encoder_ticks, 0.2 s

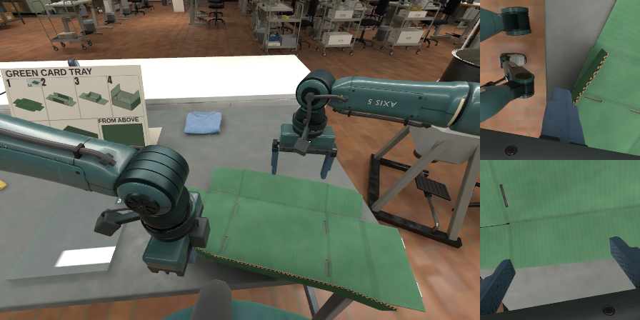R joints 96 41 -99 96 -86 86 -112, 482 -193 114, -2 -2 -100, 25 97 -2, 110. L joints 103 28 -105 132 90 -75 0, 297 65 108, 5 -2 -100, 97 -22 5, 0. Torso joints 374. Base. Head -6 41. Camera 113 -8 489, 75 -7 -66, -10 -100 0
3136,2518,924,3137,1071,3029,776,110,3222,2367,853,3548,3069,1190,2045,0,374,0,0,2048,1983,2518

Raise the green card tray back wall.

3136,2515,923,3135,1071,3031,783,110,3223,2365,855,3547,3072,1188,2045,0,374,0,0,2048,1983,2518
